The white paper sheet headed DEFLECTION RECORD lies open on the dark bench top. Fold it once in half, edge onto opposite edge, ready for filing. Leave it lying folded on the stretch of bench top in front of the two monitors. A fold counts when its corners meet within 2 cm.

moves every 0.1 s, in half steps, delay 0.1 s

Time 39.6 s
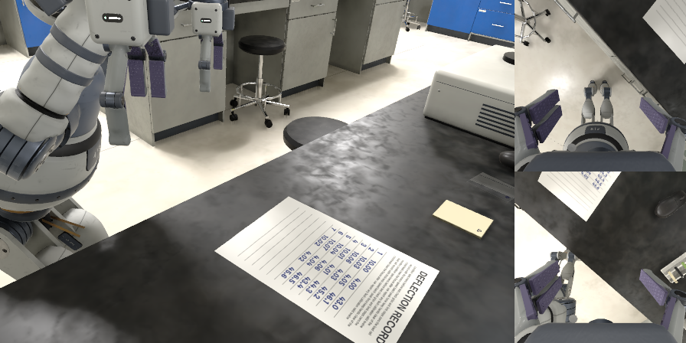C532 R469554361500600500500500400120e449529417 L481573446499600500500500400120e463537508

hold
R500502500
R504508498500498504500
R511516493501496512500e507502489
R519528488502492520500e512504481
R527540485503486524500e518506476
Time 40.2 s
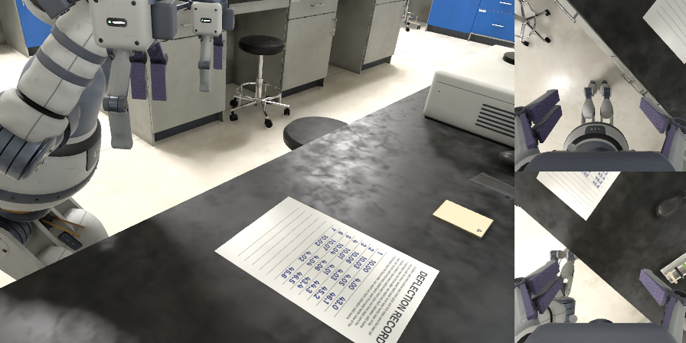C532 R470555360497600500501500400120e450529416 L481573447500600500500500400120e463537508

R533554484503482530500e523510471
R540562484503478532500e525512467
R548570483502472534500e528516461
R557576486501466532500e530518459
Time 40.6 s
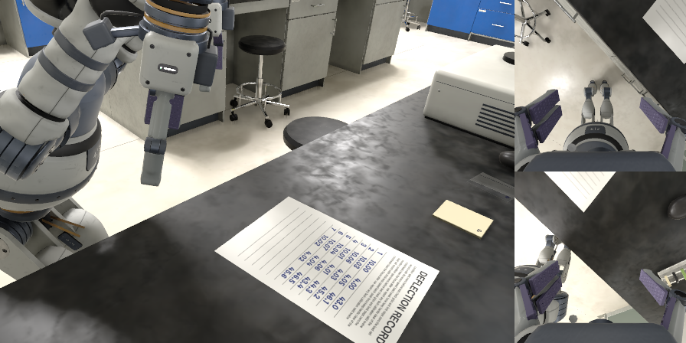C532 R476565357478597501511504401120e454531410 L481573446500600500500500400120e463537508

R565584491503462528500e530522457
R574588498504458522500e529524455
R583588505503454514500e527526453
R590584515504454504500e525526455
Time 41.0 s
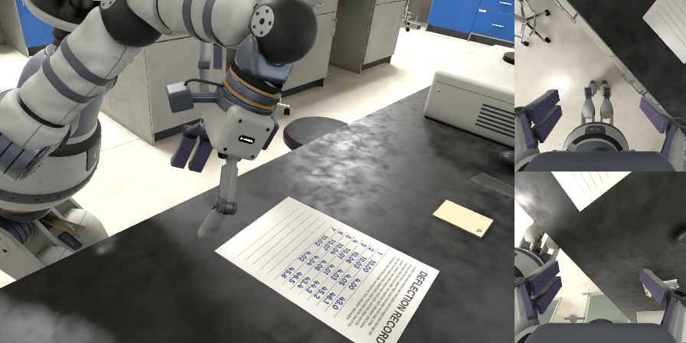C532 R488581355458591495534510406120e460535402 L481573446500600500500500400120e463537508

R593578526508456495500e523528455
R596568534511458487500e519526456
R597558538512462479500e517524456
R597544540513470472500e512524459
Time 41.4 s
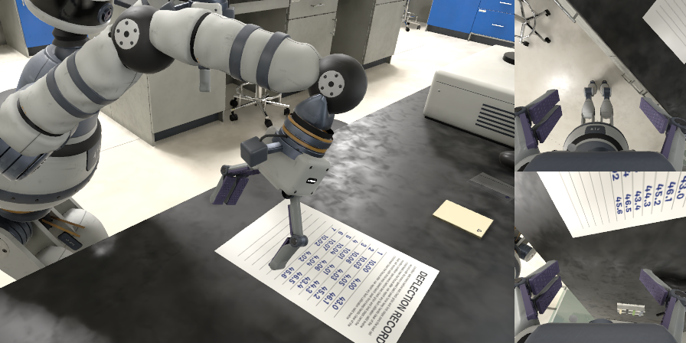C532 R505596360460591487560515421120e466542393 L481573446500600500500500400120e463538508

R589528541515476470500e510522463
R582516537517482468500e506518465
R574504530517488468500e503514468
R565496523515494470500e501514470
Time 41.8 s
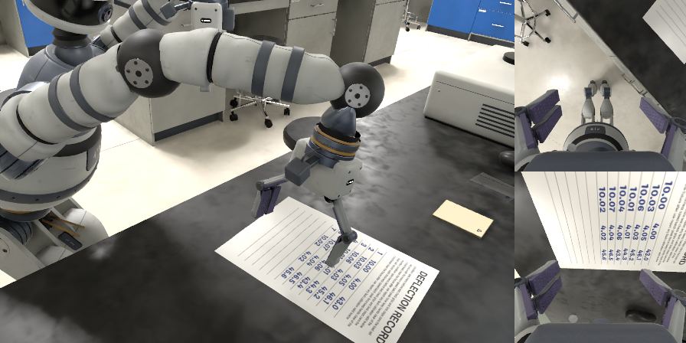C532 R523603367478597489575509434120e469547386 L481573446500600500500500400120e463537508

R554492516513496472500e499508472
R543490511512498479500e496508480
R531492507508500483500e499504486
R519494504505500489500e499502492
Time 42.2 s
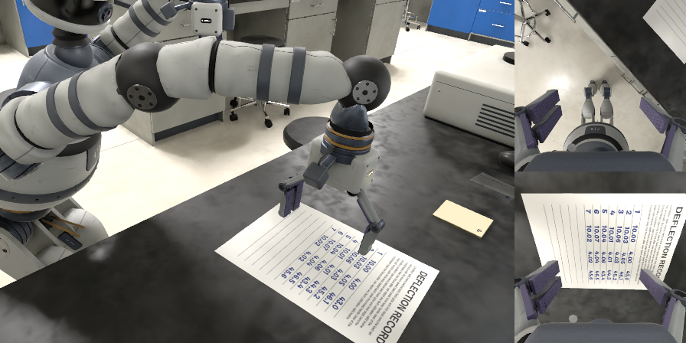C532 R534601371497600499578502437120e469550380 L481573446500600500500500400120e463537508

hold
hold
hold
hold
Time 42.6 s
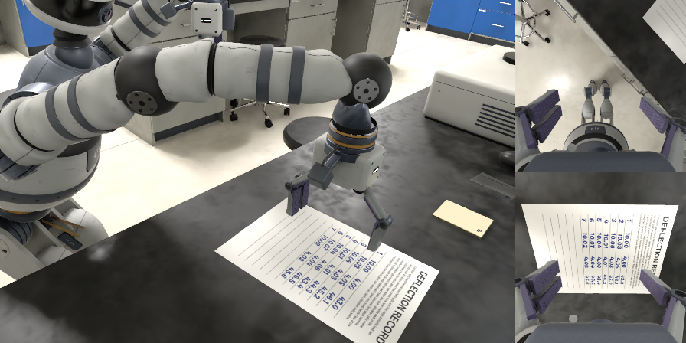C532 R536601371500600500578500437120e469550380 L481573446500600500500500400120e463538508

R500512500500500500460
R498524500500500500460
R498542500500500500460
R500550500
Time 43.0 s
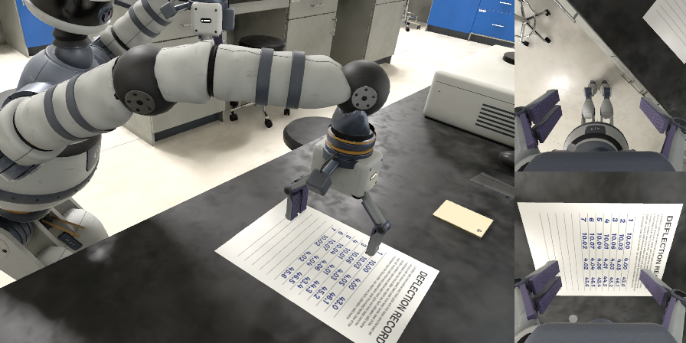C532 R536604371500600500578500437120e469550379 L481573446499600500500500400120e463538508

R500552502
R500546500500500500460
R500534500500500500480
R500522500
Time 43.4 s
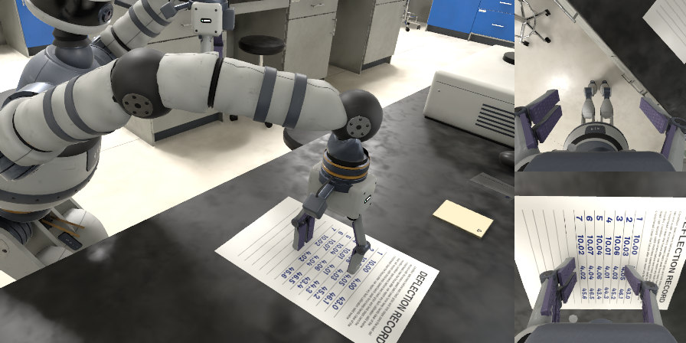C532 R536614372500600500578500437080e468550378 L481573446499600500500500400120e463538508

R500510500
hold
hold
R502506498500500500497
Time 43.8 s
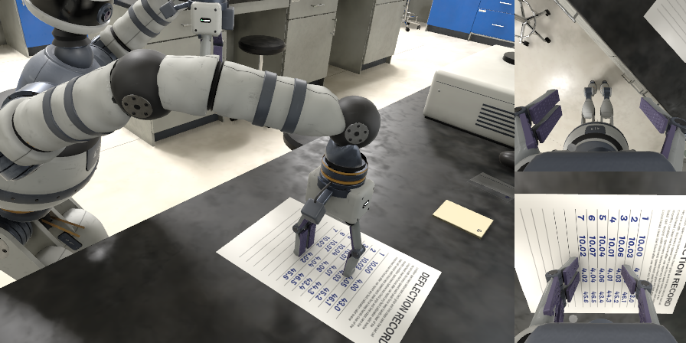C532 R535615372500600500578500437070e469551378 L481573447500600500500500400120e463538508

hold
hold
hold
R498504496500500500490
R497502494500500500490
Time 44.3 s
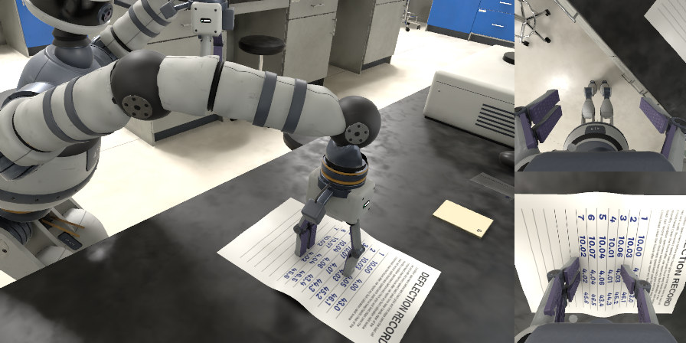C532 R535615372500600500578500437068e469551378 L481573447500600500500500400120e463538508

R495502492500500500490
R495502492500500500490
R495502494500500500490
R495502494498500500490
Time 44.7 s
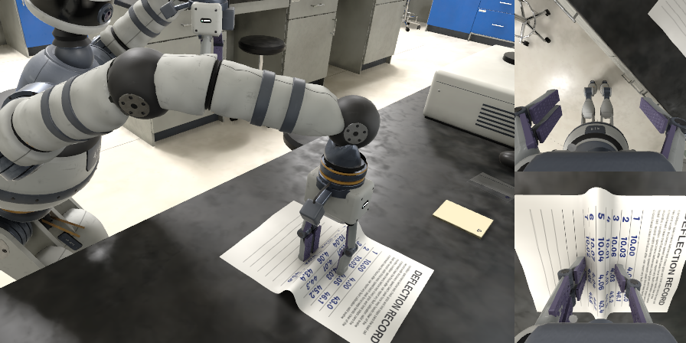C532 R535614371500600500578500437048e468550377 L481573447499600500500500400120e463538508

R495504492498500500490
R495504492500500500490
R497502494500500500490
R500500498500500500490
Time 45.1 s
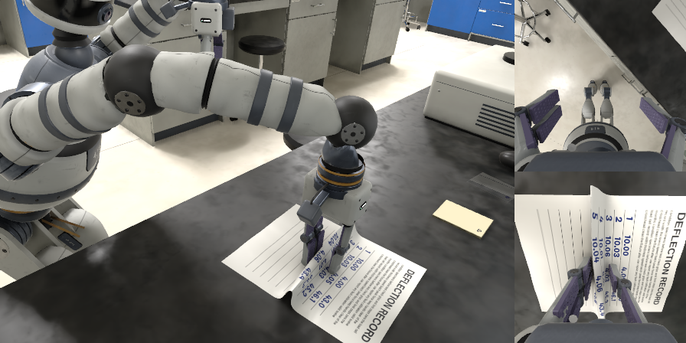C532 R534614370500600500578500437028e467549376 L481573447500600500500500400120e463538508

R500496500500500500493
R500492500500500500491
R500492500500500500494
R500492500500500500495
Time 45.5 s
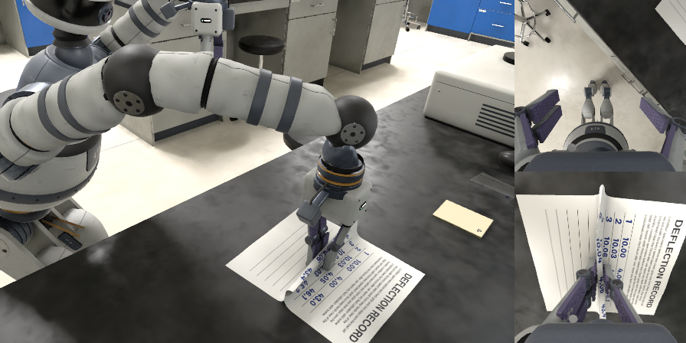C532 R534614369500600500578500437009e467549376 L481573446499600500500500400120e463538508

R500492500
R500492500
R500494500
R500494500
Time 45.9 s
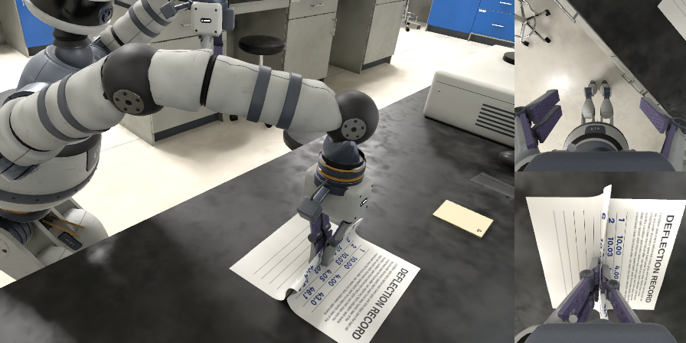C532 R534612369500600500578500437001e467548376 L481573446500600500500500400120e463538508

R500490500
R500486500
R502474500495500494500
R502458502491500489500
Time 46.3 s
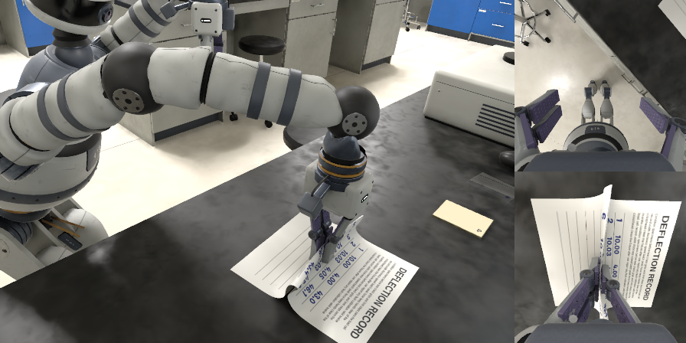C532 R534610369500600500578500437001e466548376 L481573446499600500500500400120e463538508

R504432502484500482500
R506416501479500476500
R508420499477500474500
R508438501479500476500e458458498
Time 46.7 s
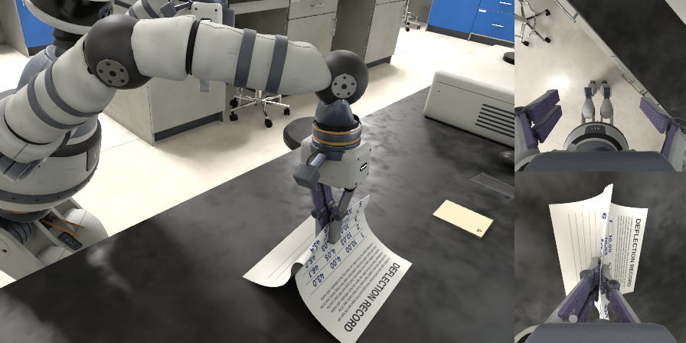C532 R534599369511599491577486438001e461539379 L481573446499600500500500400120e463538508

R510452499477500474500e465484451
R516454498475500469500e468504423
R520456496474500467500e475512432
R518464498479500472500e485510457
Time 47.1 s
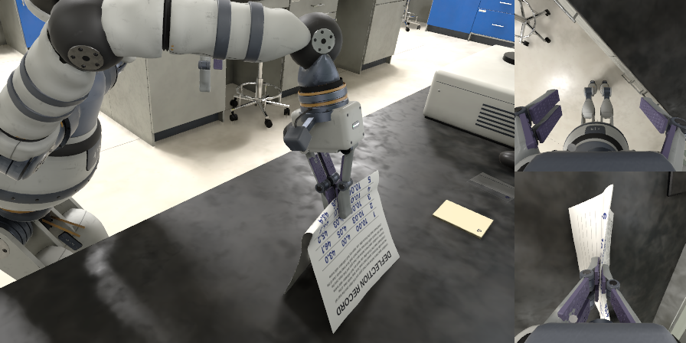C532 R537587369531591474571459442001e452535370 L481573446499600500500500400120e463538508

R512478499486500481500e491508475
R506492499493500491500
hold
R500500500
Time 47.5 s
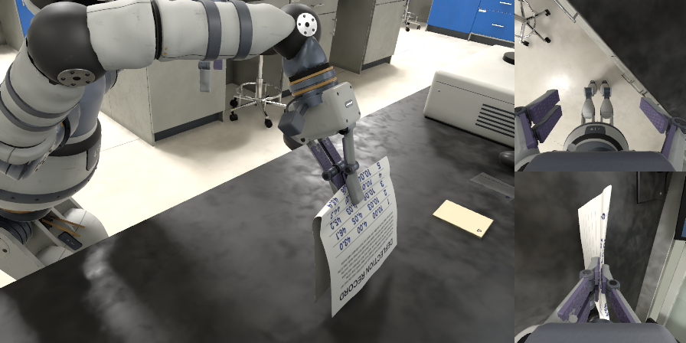C532 R539583369541585466565447446001e451536367 L481573446499600500500500400120e463537508

hold
hold
hold
hold
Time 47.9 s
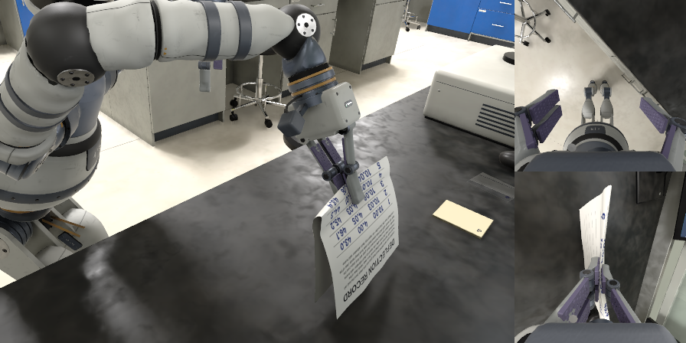C532 R539583369541585466566447446001e451536367 L481573446499600500500500400120e463537508

hold
hold
R494516503493500493500e494506483
R489534507488500485500e489512469
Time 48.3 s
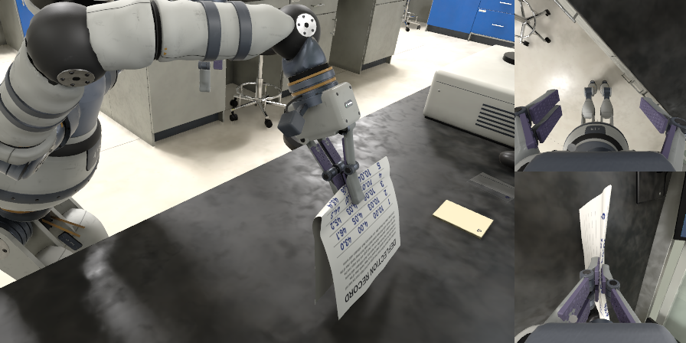C532 R539583369541584466565447447001e451536366 L481573446499600500500500400120e463537508

R482558516484500480500e488516465
R474572523484500478500e495518468
R467580528486498483500e505528469
R465580530493498489500e515538470
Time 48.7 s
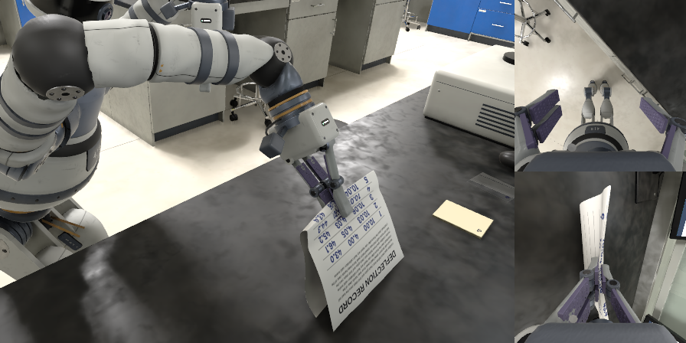C532 R535593371551575458558434452001e449539361 L481573446499600500500500400120e463538508

R467578528495500494500e523548473
R473572525498500496518e526550479
R480554516498500498500e521538488
R489536507500500498540
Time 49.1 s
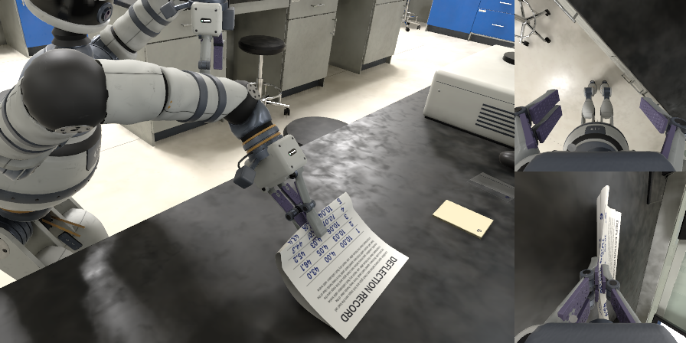C532 R529607377556570455554428456001e453547356 L481573446499600500500500400120e463537508

R500508500500500500540e505514493
R509488493500500502540e501514490
R517474486500500502540e497510488
R518476484500500500531
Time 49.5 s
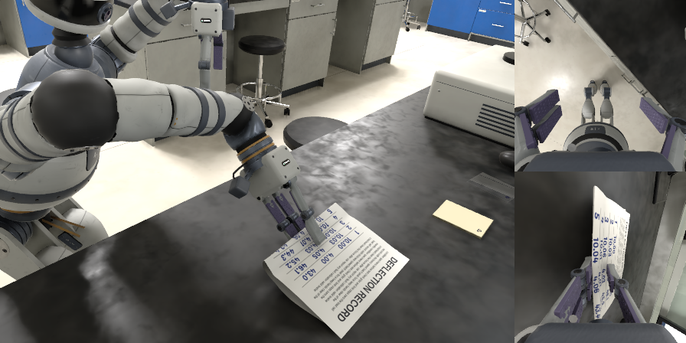C532 R529610377556570455554428456042e454551354 L481573446499600500500500400120e463538508

R513484489
hold
hold
hold
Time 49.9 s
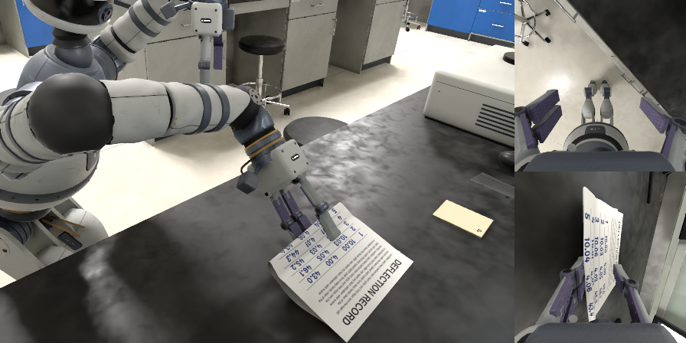C532 R531607375556570455554428456051e454551353 L481573446499600500500500400120e463537508

hold
hold
hold
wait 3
R493498507
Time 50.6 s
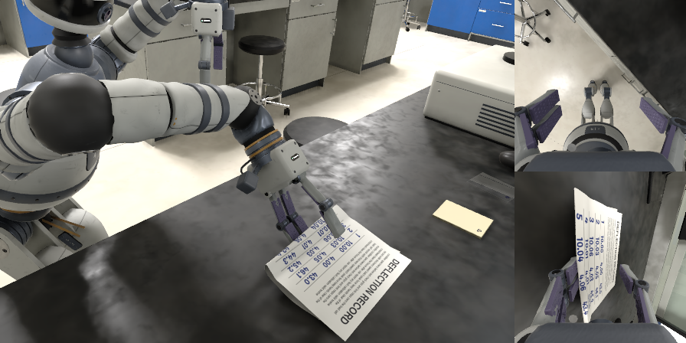C532 R531607375556569455554428456065e454551353 L481573446499600500500500400120e463537508

R485496514500500500507
R474488521504500504500e496500496
R470480523509502509517e497506492
R478472518520512516500e502502500
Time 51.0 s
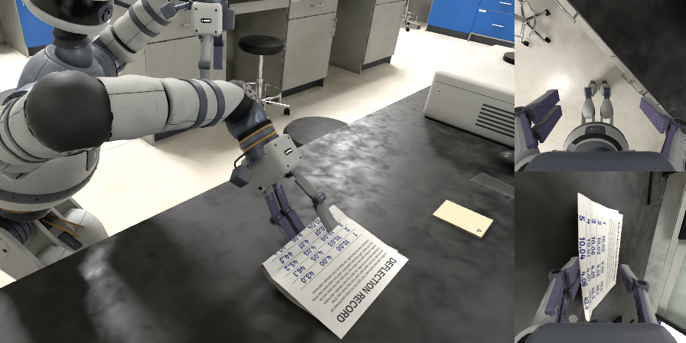C532 R528606378555571456555429455065e454550353 L481573447499600500500500400120e463537508

R489472513528526521524e507494513
R499484508536546518500e521494528
R505498508539562512507e530500533
R507508507539574506500e534506535
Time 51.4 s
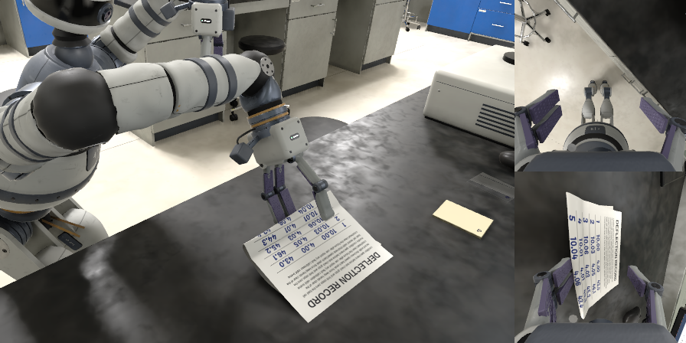C532 R526601381535586462546449427096e456550357 L481573446500600500500500400120e463537508

R507516509537578504507e534512533
R507518509537580504500e531514529
R507516509537580504507e527516523
R507516509537580504500e522518518
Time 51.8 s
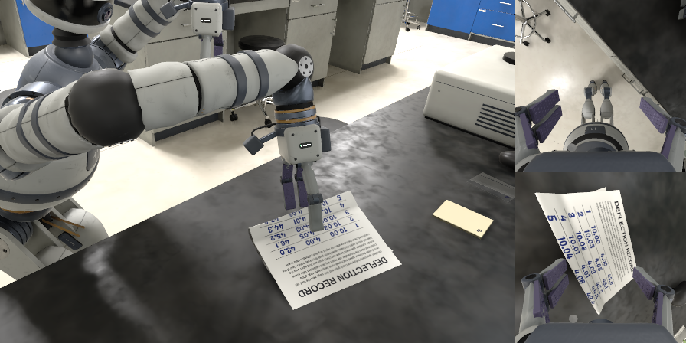C532 R527604383513595473500472404111e462553362 L481573446500600500500500400120e463537508

R507518511534578502507e519520512
R509516511534576502500e513520505
R507516509532572503500e510522497
R507510507524554501500
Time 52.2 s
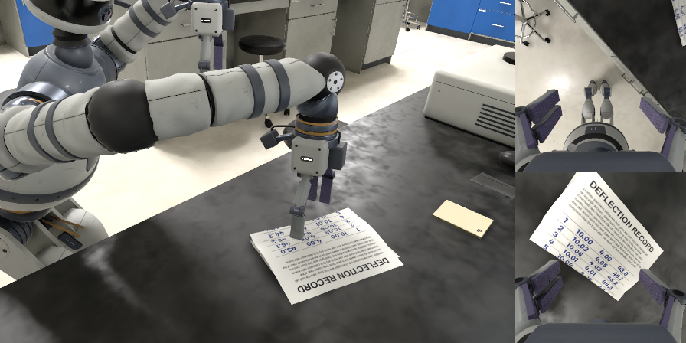C532 R528607385502599490456492410118e465556364 L481573446500600500500500400120e463538508

R504506504516538500500
R502504502510518501500
hold
hold
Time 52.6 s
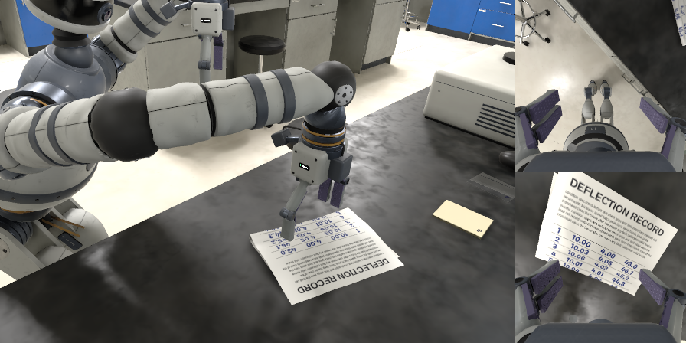C532 R529609385500600500437500422118e466558363 L481573446500600500500500400120e463537508

hold
R504506500500510498500
R508512497500522500500
R512520497500538500500
R516524496500546500500
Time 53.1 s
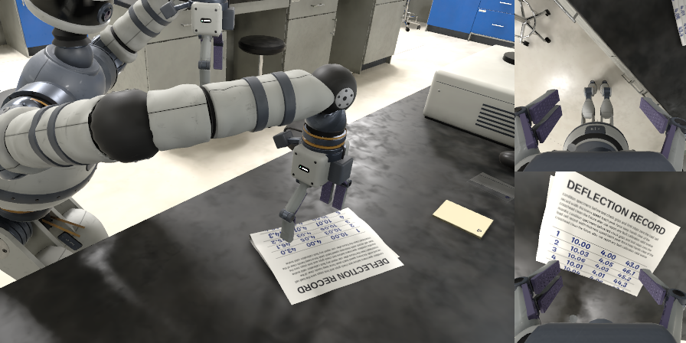C532 R530610385500600500430500429118e467559364 L481573446500600500500500400120e463538508

R516528496500546500500
R512528495500538500500
R508528497498524500500
R504526500
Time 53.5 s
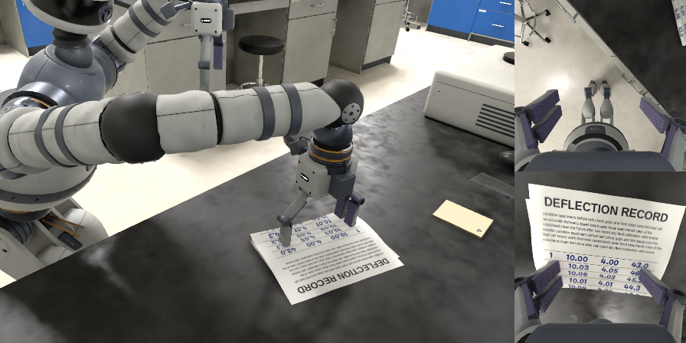C532 R533615384499600500414500450118e468560365 L481573446500600500500500400120e463537508

R500522500500502498500
R500516500
R500508500
R498506502500498500500
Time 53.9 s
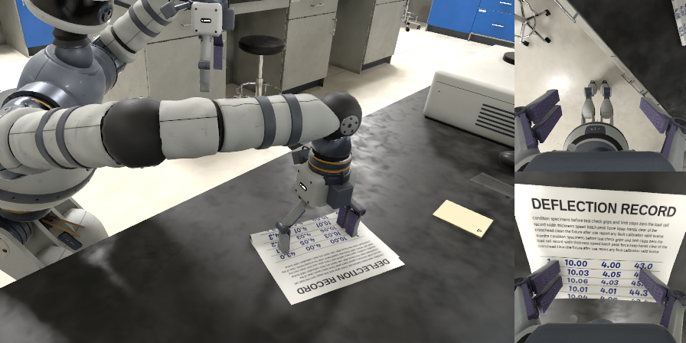C532 R533619384500600500411500454118e468561365 L481573446500600500500500400120e463537508

R497506506
R495506511500496500500
R496506515500494500500
R496506515
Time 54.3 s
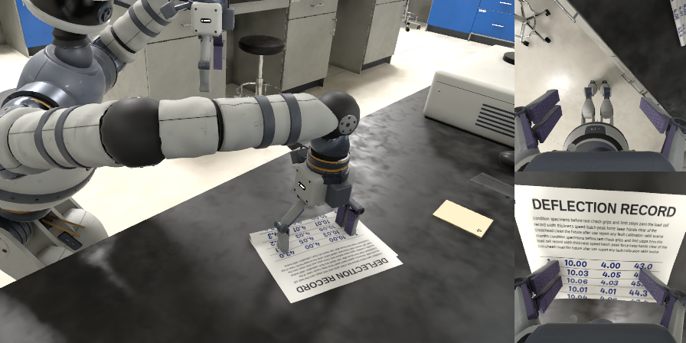C532 R532619386500600500412500453119e468561365 L481573446499600500500500400120e463538508

R495506513500496500500
R497506508e502508496
R499506506
R498506502500498502500
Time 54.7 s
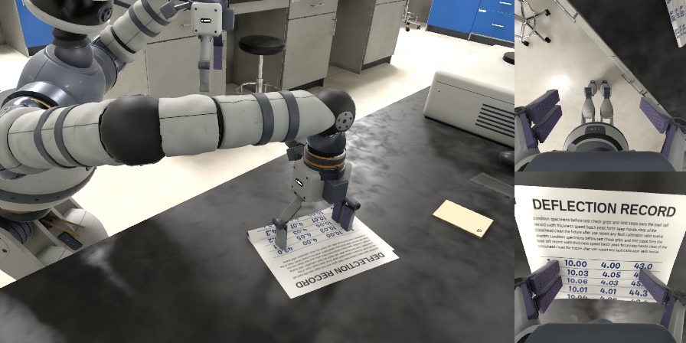C532 R532619388500600500413500451118e468561365 L481573446500600500500500400120e463537508

hold
hold
R500506500500500500500
hold
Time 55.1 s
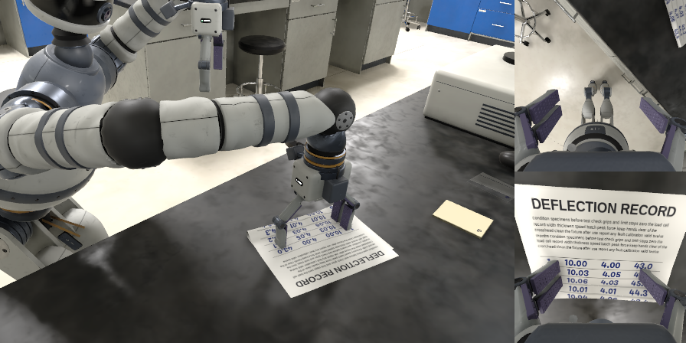C532 R532619388500600500413500450118e468562364 L481573446499600500500500400120e463537508

R498506500
R491506495
R481506488
R463504476
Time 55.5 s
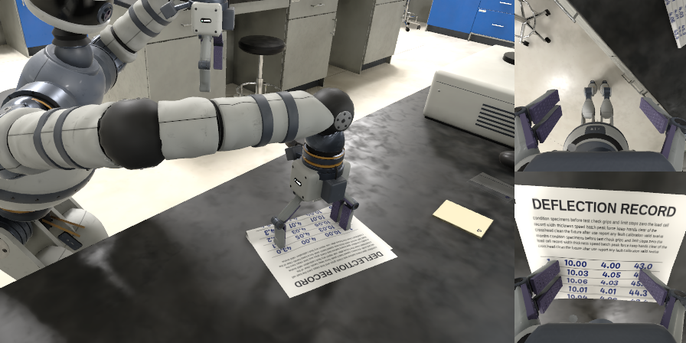C532 R530619387500600500413500450119e467561363 L481573447499600500500500400120e463537508

R448504465
R439504460
R435504459
R433504459
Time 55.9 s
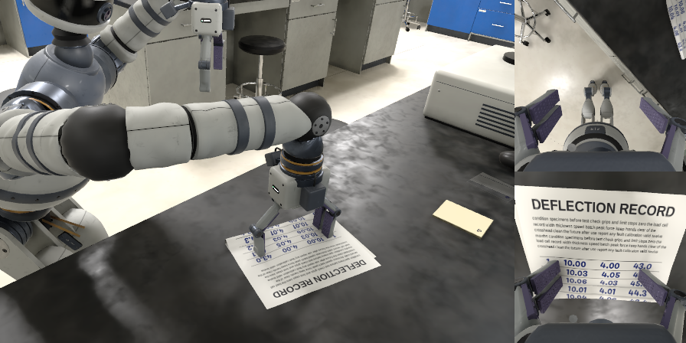C532 R521619381501600500413501450118e461560355 L481573447499600499500499400120e463537508

R435504459e446512443
R446504466
R459502474
R476494486
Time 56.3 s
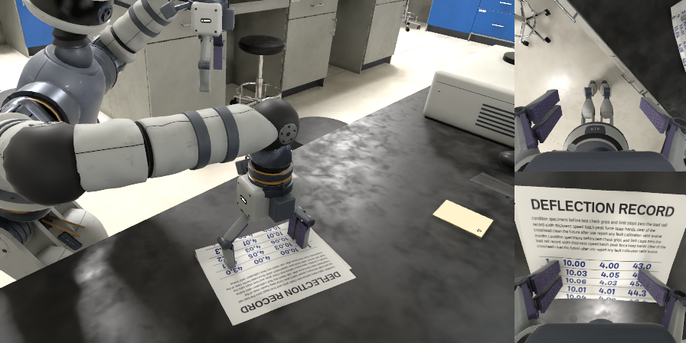C532 R510619374501600500413501450118e450561344 L481573446499600499500499400120e463538508

R491482493500496502493
R510472501500480502500
R527466505500460500490
R543472507500436500479
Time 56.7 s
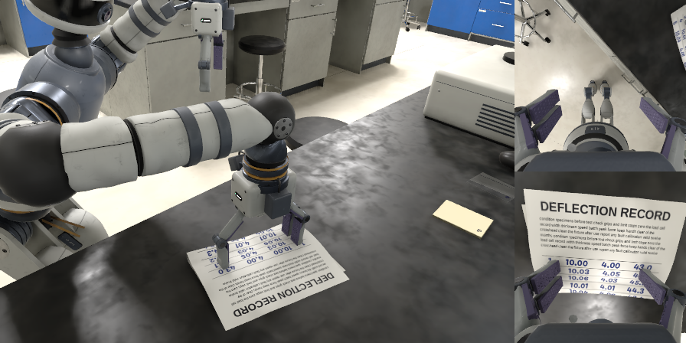C532 R510614373500600500420500440108e449559344 L481573446500600500500500400120e463537508

R553478508500420500477
R557482510498412500500e547502541
R559484510498408498500e547506543
R561490510498408498500e547510547
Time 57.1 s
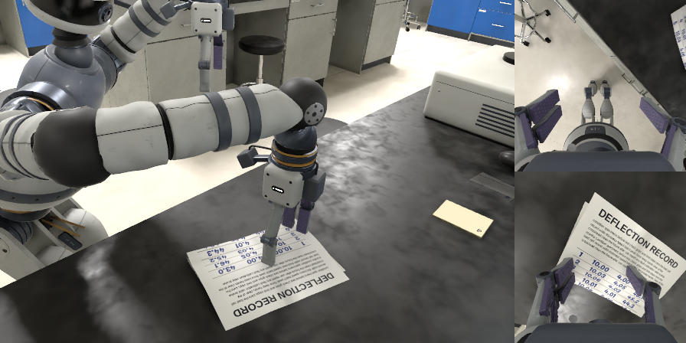C532 R521610375499600500465500406085e458559352 L481573446500600500500500400120e463537508

R561496510500408498500
R559498510500408498500
R557498510500410498497
R549498507498426498497
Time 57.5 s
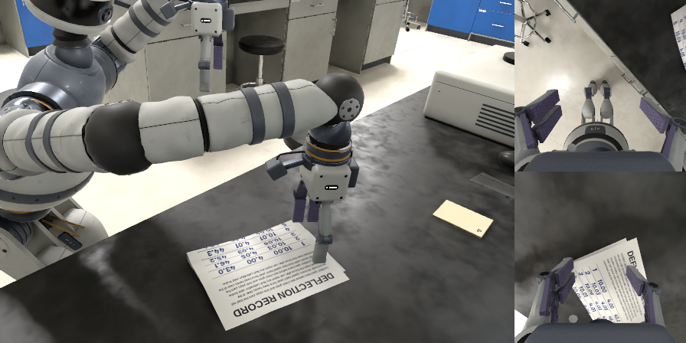C532 R531609377499600501519501402085e465561360 L481573446500600500500500400120e463538508

R537500506498446498497
R520500502498470496500
hold
hold
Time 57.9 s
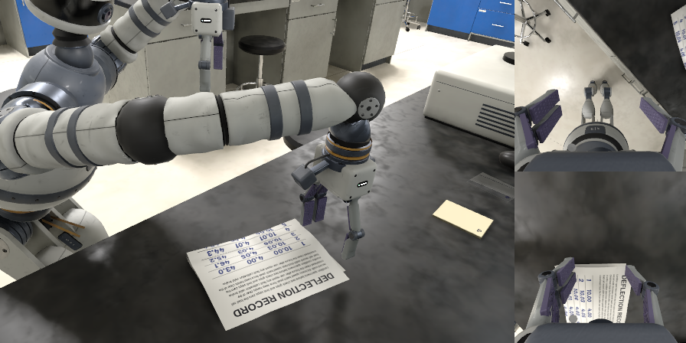C532 R537609378499600500550501413082e471562369 L481573446500600500500500400120e463538508

R502500500
R502500500500500500500
hold
hold
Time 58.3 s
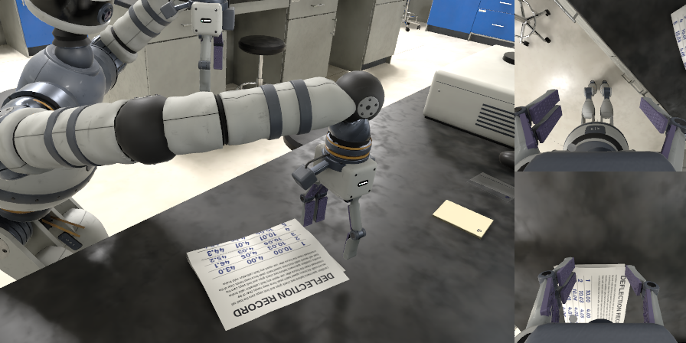C532 R537609378500600500550500414082e471562369 L481573446499600500500500400120e463538508

R500508502
R500514504
R501522506
R501526506
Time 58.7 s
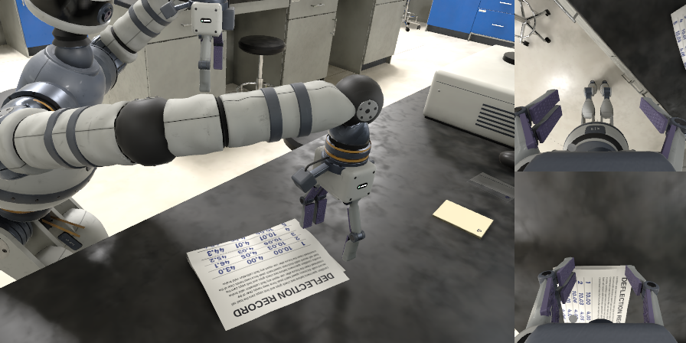C532 R537611378500600500550500413082e471563369 L481573446499600500500500400120e463538508

R500526504
R500522502
R500516500
R500512500
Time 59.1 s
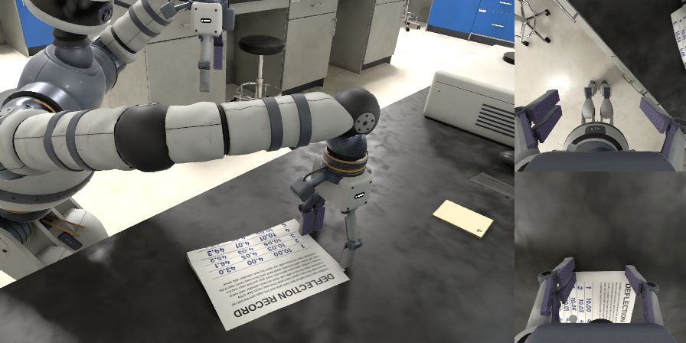C532 R537615379500600500550500414082e471564368 L481573446499600500500500400120e463538508

hold
hold
hold
R498506500500500500504
R496508504500500500507
